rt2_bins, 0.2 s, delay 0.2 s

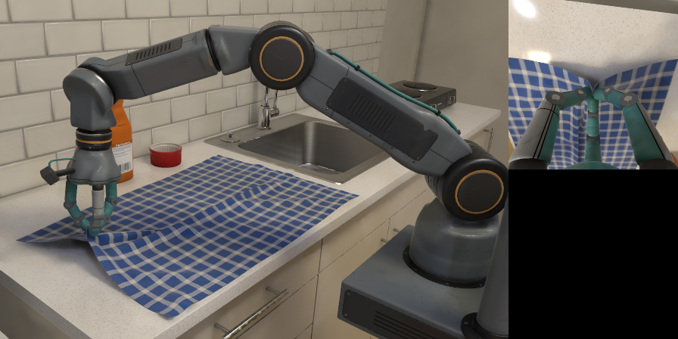R 572 417 977, -1 10 -100, 91 -41 -5, 1, tips 0 -10 145, 6 5 144, -7 4 144. Camera -139 882 1412, 56 -74 -36, -78 -62 5

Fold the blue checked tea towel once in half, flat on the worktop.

0 128 114 152 156 132 128 255 128 130 127 125 126 126 131 126 127
